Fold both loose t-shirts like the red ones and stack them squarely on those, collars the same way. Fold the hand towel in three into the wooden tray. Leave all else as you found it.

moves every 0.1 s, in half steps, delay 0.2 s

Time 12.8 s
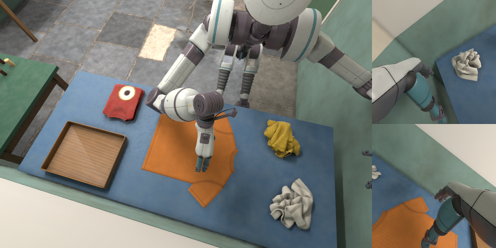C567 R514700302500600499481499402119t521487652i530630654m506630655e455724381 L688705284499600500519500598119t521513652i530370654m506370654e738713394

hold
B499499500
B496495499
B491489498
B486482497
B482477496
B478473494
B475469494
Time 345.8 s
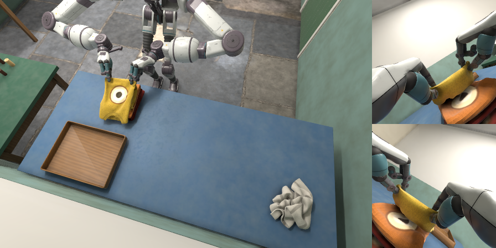C567 R379728423509558419513419443000t521547652i525570655m509555579e268725538 L416728417462557427532582548000t521452652i524429654m509445579e558696452

R505534524486500502500 L505534524486500502500e496532508
R505532520486500502500 L505532520486500502500e496532508
R503530516488500502500 L503530518488500504500e496530506
R504528514490500502500 L502530514490500502500e494526504
R502518508492500502500 L500518508494500502500
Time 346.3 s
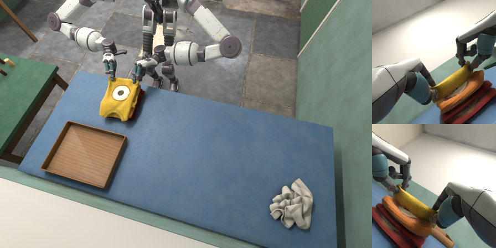C567 R380736429508547412514412454000t521547652i525570655m509555579e271731546 L418736422461547421530588537000t521452652i524429654m509445579e557704454

R502508504
L502500500
L502500500
hold
hold
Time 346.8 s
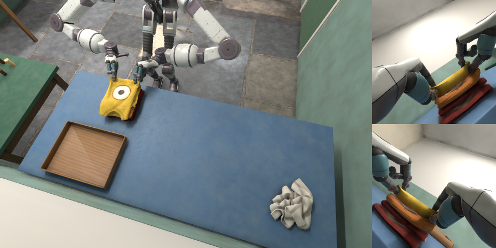C567 R380738430507544411515411457000t521547652i525570655m509555579e272732547 L418738423461544420529589535000t521452652i524429654m509445579e556706454

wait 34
R500500502 L500500504498502500500
R502502506 L502502506
R502502508498500500500 L502502508498500500500
R502502508 L502502508
R502502508 L502502508498500500500
R502502506498500500500 L502502506
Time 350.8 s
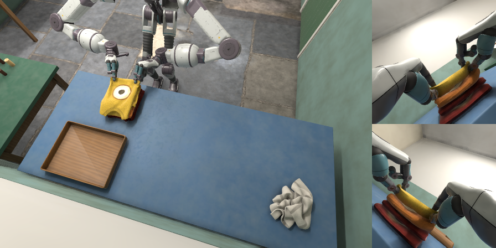C567 R381738431507544410515411458000t521547652i525570655m509555579e272732548 L418738424460543419529589534000t521452652i524429654m509445579e557707455

R502500504
L500500502
hold
hold
hold
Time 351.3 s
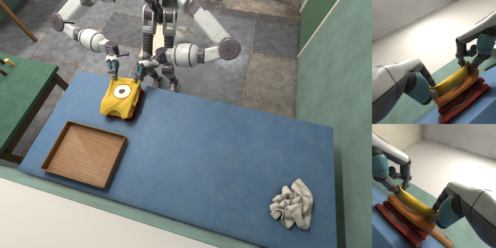C567 R381739432507543410515410458000t521547652i525570655m509555579e272733549 L418739425460543419529590533000t521452652i524429654m509445579e557707455

R500498502t502518493i503480492m500500502 L500498502t503484494i503520492m500500502
R500496502t501507498i501492497m500497505 L500496502t501495498i501508497m500503505
R500496502t501498501i500501500m500497509 Lt501504501i500499500m500501511
R500496502t500492501i499507500m500499508 L502496502t501509502i499493501m500500512
Rt500495501i499504500 Lt501506502i499495501m500499508
R500496502t500493500i499506500m500500503 L500496502t501508501i499492500
Rt500494500i499506500m500500503 L500496502t500507500i499493500m500500502
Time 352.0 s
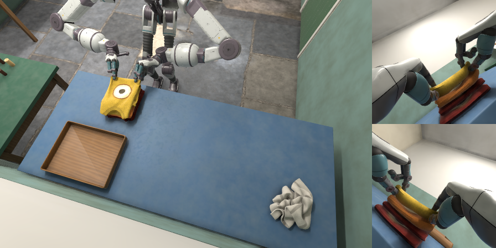C567 R381738433507543410515410458003t521541653i524575655m509553588e272732549 L419738426460543419530590533004t521459653i524424655m509446591e557707455

R500500510t500492500i499508500e496494500 L504498508498500500500t500507500
R501502518498500502500m500501502 L507502516
R501502524496500502500m500501502 L509504522496500502500t500502500e504506506
R501504526i500501500 L509504524e502506506
R499506526498500500500 L509504522496500502500e504506508
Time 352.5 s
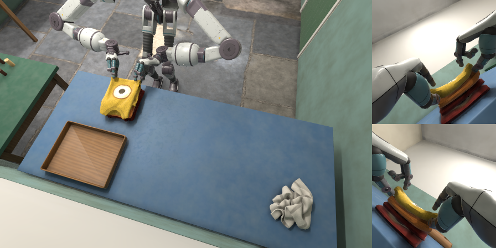C567 R381738436507542409516410460015t521533653i523583655m509554592e271732550 L420738429460542418529590532015t521467654i523417655m509446593e558708457

R497506522496500500500 L511506520e508506510
R481504515 L524506509498500500500e521494519
R464506511 L538506497e535480529
R454504508 L546504490e545470536
R452504506 L548504490e545468538
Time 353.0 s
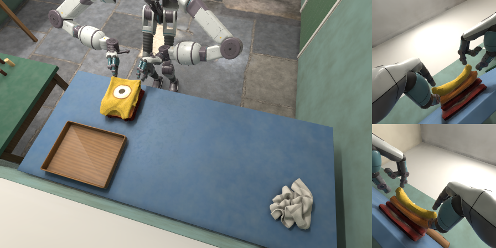C567 R377739441507540409516409462016t521533653i523584655m509554592e268727556 L425739432460540417529591530015t521467653i523417655m509446593e562707461

R446502500502500500500 L551504482502500500500e547464542
R440500490504500500500 L551500472504500500500e547458544
R451494474506500500500 L535492459506500498500e533458529
R463486461508502498500 L516486450508500498500
R470480451510502498500 L506482442510500498500
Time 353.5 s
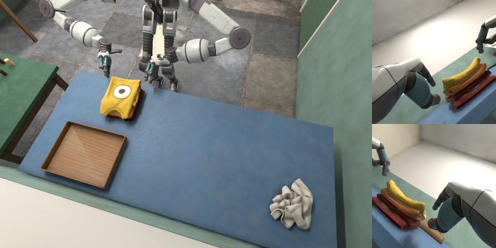C567 R364739439507542410516410459016t521533653i523584655m509554592e262713561 L437739426460541418529590532015t521467653i523417655m509446593e573697470

R472480447512500498500 L504480440512500498500
R474476447512500498500 L504474442512500496500
R476472449514500498500 L502472446514500496500e504462496
R478466451518502497500 L500466446518500497500i500499500
R482458451522500495500 L498460448522500495500
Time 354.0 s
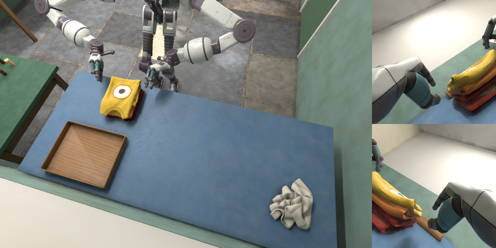C567 R357734427508551414514414450016t521533653i523584655m509554592e260708556 L438734412461550423531586541015t521467653i523417655m509446593e576689471

R484452451524500495500 L496454450526498495500t500501500
R484446453526500495500i500501500e489456464 L496446454526498495500
R485444457528500495500e489452462 L495444456528500495500
R487444460528500495500t501499500e493456460 L495446456528500495500
R489448462528500495500e495464460 L495448458526500495500i500499500
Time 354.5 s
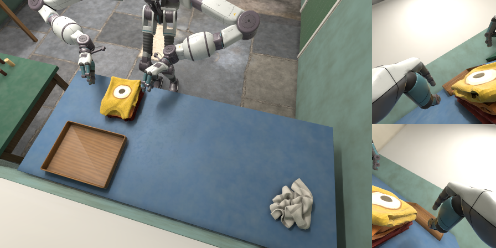C567 R353723415510568427510426433016t521532653i523584655m509554592e257699548 L437723399464568436534574558016t521468653i523416655m509446593e576678470

R491452462528500495500e498464454 L493452462526500495500
R493456466528500495500 L493456466528500495500
R495458468526500495500 L491458470528500495500
R499462472526500495500 L491462472528500495500t500501500
R501464472526500495500 L489464474526500495500
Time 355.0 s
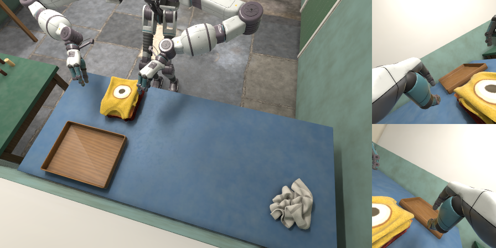C567 R351711406514583445508444418018t522532653i523584655m509554593e257690537 L435711391467582454537556574017t521468653i523416655m509446593e574665466

R501466474526500495500 L489468476526500495500
R501468474526500495500t500499500i500501500 L489470476526500495500e473442477
R503470476526500495500 L489470478524500495500i499499500e473440479
R503472478524500497500 L489470480522498495500
R505474478522500497500 L491474482522498495500i500499500
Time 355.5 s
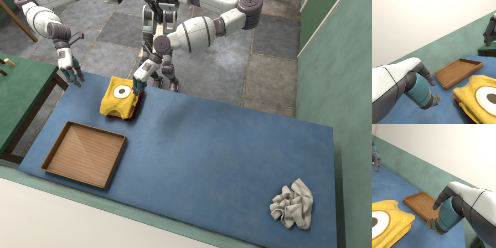C567 R352703401518592465506464407018t522531653i523585655m509554593e259685524 L432704386470592474539537584018t521469653i523416655m509446593e568652460

R503474478522500497500 L491476482522500495500
R501478478520500497500 L491476480520500497500t500501500
R501478482518500497500 L491478482518500497500
R500486490 L494486490
L498494498504500498500
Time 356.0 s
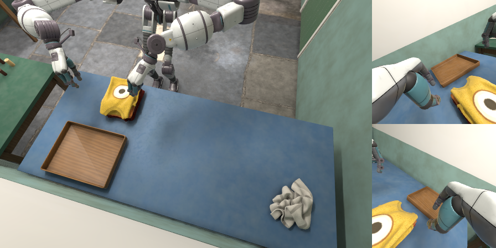C567 R352698396521596483505482402019t521531653i523585655m509554593e263682512 L430698382473596491540519590019t521469653i523415655m509446593e561643456

hold
hold
hold
B501501500
B502504500
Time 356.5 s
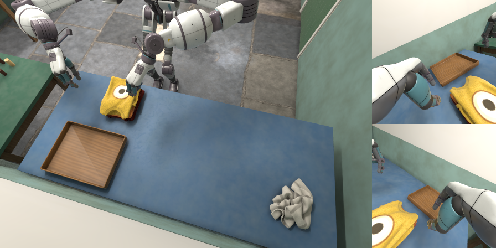C567 R352697396521597484505483402019t521531653i523585655m509554593e263682511 L430697382474596493540517590019t521469653i523415655m509446593e561642455

B503507501
B504509501
R504500498 B505511501
B506514501
B507517501
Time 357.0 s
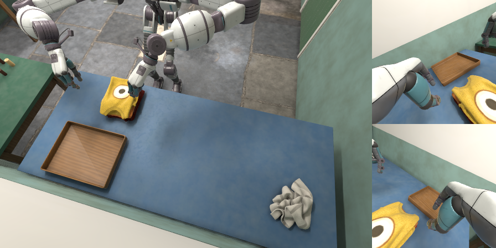C567 R356697394521597484505483402019t521531653i523585655m509554593e266682509 L433697379474596493540517590019t521469653i523415655m509446593e564642453

B509519501
B510521502
B511523502
B512526502
B513528502
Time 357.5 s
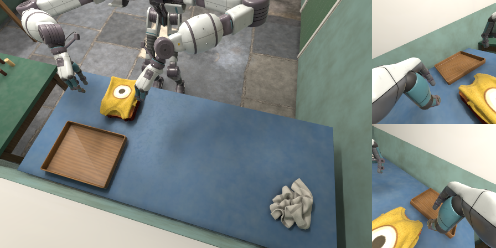C567 R366697387521597484506483402019t521531653i523585655m509554593e275682501 L443697373474596493539517590019t521469653i523415655m509446593e573642448

B514530503
B514532503
B515534503
B516535502
B517536503
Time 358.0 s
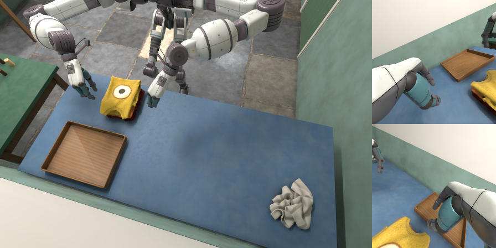C567 R381697376521597485507483402019t521531653i523585655m509554593e290682490 L459697363474596493538517591019t521469653i523415655m509446593e588642439

B517538503
B518539503
B519540503
B519541503
B519542504
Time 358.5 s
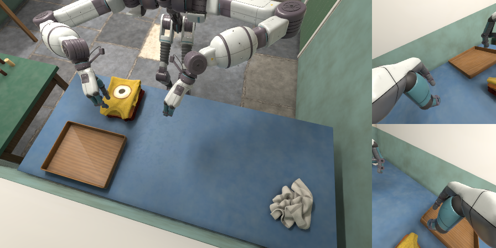C567 R401697364521597485508483402019t521531653i523585655m509554593e308682476 L478697351474596492537517591019t521469653i523415655m509446593e607642428

B519543503
B520543504
B520543503
B520543504
B519543503
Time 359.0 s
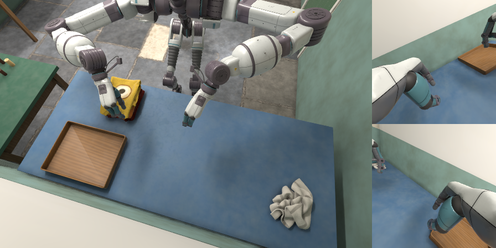C567 R423697349521597485509483402019t521531653i523585655m509554593e329682461 L500697338474596492536517592019t521469653i523415655m509446593e628642417

B519543504
B519542503
B520542503
B519541503
B519540504
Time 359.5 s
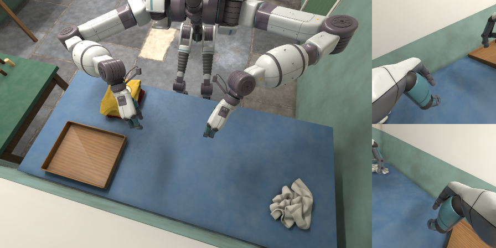C567 R445697336522597485510483402019t521531653i523585655m509554593e349682446 L522697325474596492535517592019t521469653i523415655m509446593e649642405

B518539504
B517538503
B516537502
B516536502
B516534503
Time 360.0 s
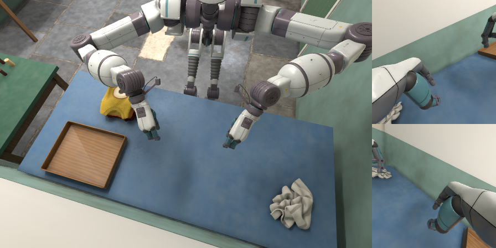C567 R465697323522597486511483402019t521531653i523585655m509554593e368682433 L543697314475596491534517592019t521469653i523415655m509446593e669642395

B515532503
B514530503
B513528502
B512526502
B511523502
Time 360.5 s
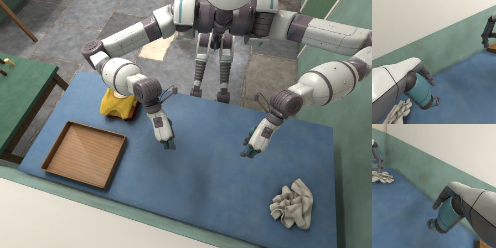C567 R482697313522597486512483402019t521531653i523585655m509554593e384682422 L560697304475596491533517593019t521469653i523415655m509446593e685642387

B510521502
B508519501
B507517501
B506514501
B506512501
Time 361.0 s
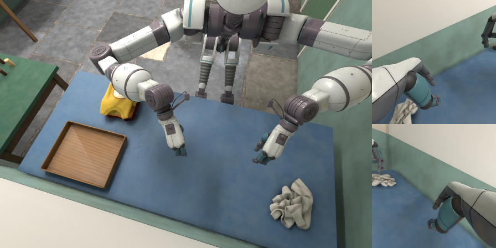C567 R493697307522597486513483402019t521531653i523585655m509554593e394682415 L571697298475596491533517593019t521469653i523415655m509446593e695642382

B504509501
B503506501
B502503501
hold
hold
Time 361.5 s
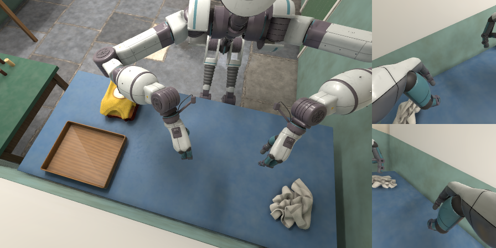C567 R497697304522597486513483402019t521531653i523585655m509554593e399682412 L575697296475596491532517593019t521469653i523415655m509446593e700642380

hold
hold
hold
L516502489500502500500
R504502500 L531504477502506500500
R524506497500502498500 L543504469502508500500
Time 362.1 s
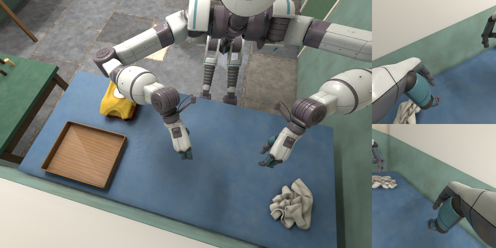C567 R497697304522597486513483402019t521531653i523585655m509554593e399682412 L575697296475596491533517593019t521469653i523415655m509446593e700642380

R548512492502504498500 L545504469502508500500
R564518490502504498500 L547504468502508500500
R568520488502504498500 L549506466504510500500e512508512
R570520490502504496500 L549506464504510500500e510506510
R572520490502504496500t500499500 L551504462502510500500e506506506
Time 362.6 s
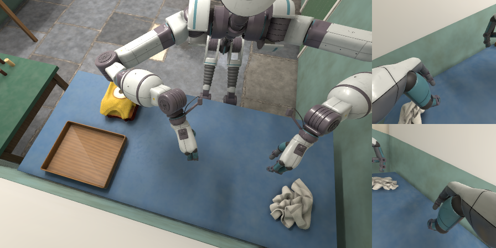C567 R507699303523596486511484402019t521531653i523585655m509554593e404685403 L586698288475597495539515591019t521470653i523415655m509446593e704645383

R574520490502506496500 L553506462502510500500
R578520489502506496500e546512443 L555504462502510500500
R582522489502506496500i499501500e550514442 L557506460504510500500
R584522489502504496500e554516442 L557506458504510500500
R586524489502504496500e560520442 L557506458504510500500t500501500i499499500
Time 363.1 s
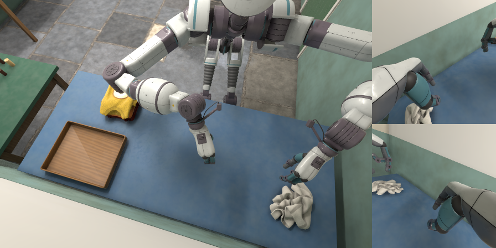C567 R526704300526596488506486401019t521530653i523585655m509554593e415688389 L599699279474597499547513587019t521470653i523415655m509446593e705648385

R586522487502506496500e564518442 L557506460502510498500
R588524487502506496500e566520444 L555506460502510498500
R590524487502506496500e568520446 L557508458502512498500
R590526487502506496500e572520448 L557508458504512500500
R591526485502506494500t500499500i500501500e574520452 L555510458504510500500
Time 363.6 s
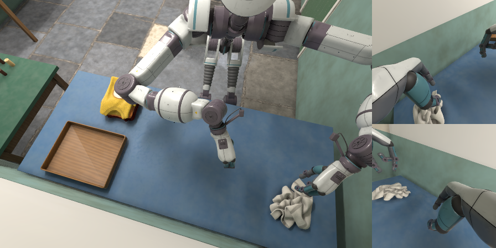C567 R548710297529595489501488401020t521530653i522586655m509554593e431693374 L614700269475597505556510582020t521470653i522414655m509446593e704652382

R591528485502506494500e575524456 L553512458502508498500
R591526483502506496500e577520459 L551512460498508496500
R591530483502506496500e579520461 L551516462496506496500
R591528483500506496500e579518465 L549520464496506496500
R589532483500506496500e581520469 L547524464498504496500
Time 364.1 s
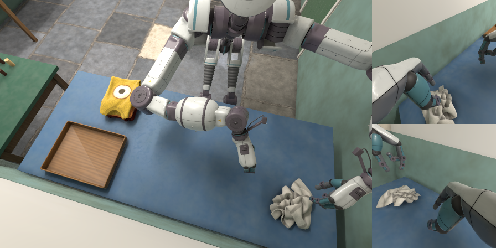C567 R571717293532594490495491401021t521529653i522587655m509554593e451698363 L628703258477597508563509577020t521470653i522414655m509446593e700656377

R589530481502504496500e581518471 L545524463498504496500
R587532479e583516473 L545524465496504496500
R587530477502502498500e583514477 L543526467496504496500
R587530477500504498500e583512481 L541524469496504496500
R585532477500504498500e583512485 L539522471496504496500
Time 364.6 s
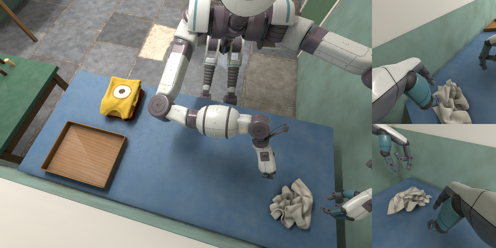C567 R594725288534594491491494401021t521529653i522587655m509554593e472702355 L640709249480598506566509574020t521470653i522414655m509446593e696660371

R581534479500502498500e578514489 L535522471498504496500
R577534477500502498500e576512491 L531518473498504498500
R573536478502502496500e574512492 L519512485498502498500
R571536478502504496500 L508504494
R565536480
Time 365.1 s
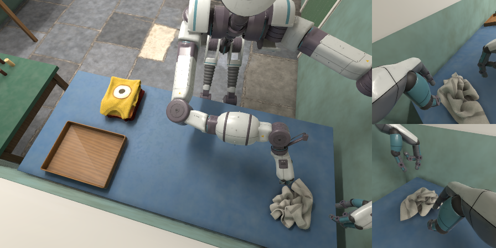C567 R615733282535593492489496401021t521529653i522587655m509554593e493705352 L649715242482598505569509572020t521470653i522414655m509446593e691663366

R563538482500502498500e562494496
R557542482502502500500e552466490
R553542482502502500500e550452488
R547544482502502498500e550474494
R541538483502502498500e548496502
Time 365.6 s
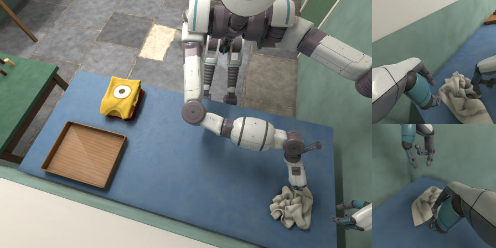C567 R631743277536593494487499401021t521529653i522587655m509554593e509701350 L649715242483598505569509572020t521470653i522414655m509446593e692663367

R524524491
R510508496
hold
hold
hold
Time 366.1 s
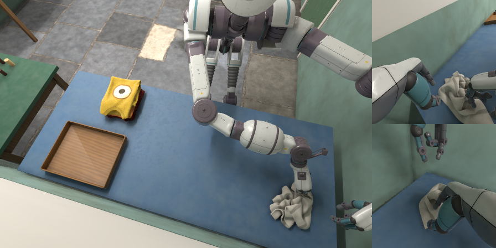C567 R638750274537593495486500401021t521529653i522587655m509554593e516701351 L649715242483598505569509572020t521470653i522414655m509446593e692663367

hold
hold
R500502500 L500502500
hold
hold
hold
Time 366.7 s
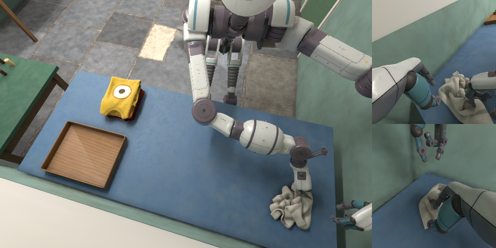C567 R638750274537593495486500401021t521529653i522587655m509554593e515701351 L649715242483598505569509572020t521470653i522414655m509446593e692663367

hold
R504502506
R510506510
R513510516
R515512517
R513512516
R510514512
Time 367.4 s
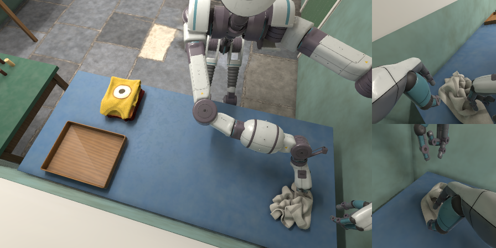C567 R641752277537593495486500401021t521529653i522587655m509554593e517702351 L649715242483598505569509572020t521470653i522414655m509446593e692663367

R504516506
R502520502
R500520500
R500520500e500506502
hold
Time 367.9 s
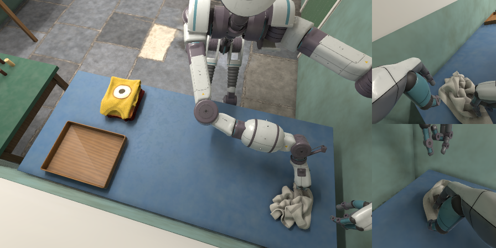C567 R642756279537593495486500401021t521529653i522587655m509554593e518705352 L649715242483598505569509572020t521470653i522414655m509446593e692663367

L500500498
hold
hold
R500508498
R500508496t500502500i500499500
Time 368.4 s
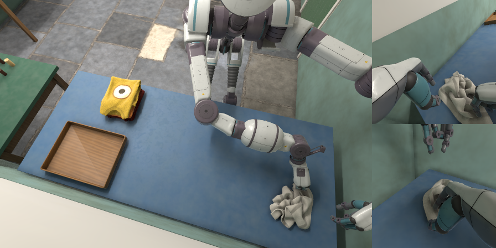C567 R642756279537593494486499401021t521529653i523586655m509554593e518705352 L649715242483598505569509572020t521470653i522414655m509446593e691663366

R500508494t500503500i500498500
R500508494t500507499i500495499m500500498
R500508494t500503500i500499500m499500500
R500508496t500503499i500499500
R500508496t501509498i501492499m500500499
R500508494t502518495i503484496m500500496
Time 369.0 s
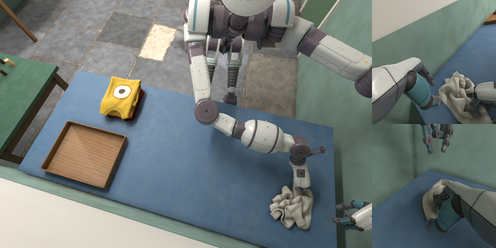C567 R642757277537593494486499401013t521534653i523582654m508554592e518705352 L649715242483598505569509572020t521470653i522414655m509446593e691663366

R500508494t502522494i503480494
R500506496t501517495i502483495m500500496
R498502496t501512496m500500496
R498502494t501512496i502488496m500500496
R498504494t501514495i502487495m500500496
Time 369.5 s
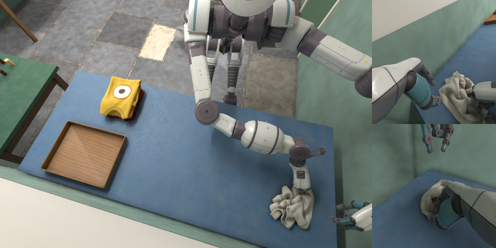C567 R642757276537593495486500401000t523548650i525569651m508554587e519705352 L649715241483598505569509572020t521470653i522414655m509446593e691663366

R500504494t501515495i502486495m500500496
R500504494m500500496
R498504494t501516495m500500496
Rt502517495i503486495m500501497
Rt502517494
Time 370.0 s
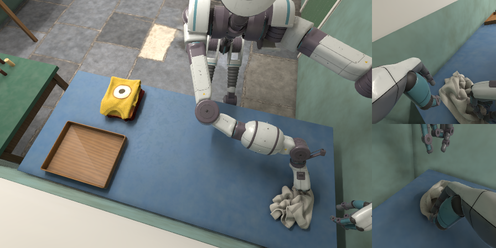C567 R642757275537593495486500401000t522548651i525567652m509554581e519705352 L649715242483598505569509572020t521470653i522414655m509446593e691663366

R500504498t502518494i503485494m500501499
Ri502484494
Rt501518493
hold
Rt501519493i502484493
hold
hold
Rt502520492i502483493
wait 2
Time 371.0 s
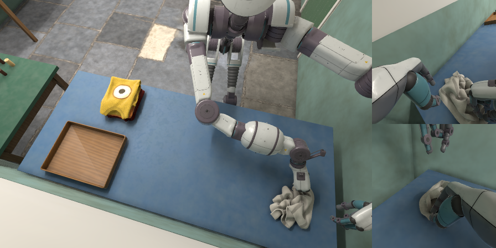C567 R642757275537593494486500401000t522549652i525566653m509556578e519705352 L649715242483598505569509572020t521470653i522414655m509446593e691663366

R498498512496498500500i503483493
R495490524492494502500e474494495
R493482532488492502500e466492495
R491476532488492502500t503517494e466492495
R489478534490490502500e462496497
R485484534492490502500t501494503i499506503m500499514e460496497
